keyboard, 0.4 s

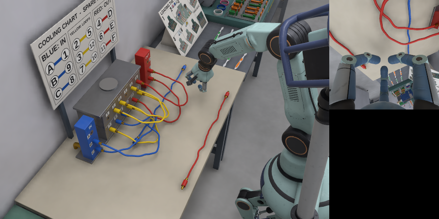R 142 1020 1141, -10 94 33, -27 -35 90, 20, tips 0 -18 133, 16 9 132, -16 9 133. Base. Camera 2014, -1 72 69, 100 1 0

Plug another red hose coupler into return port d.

> d90 f21 w16 e25 x1
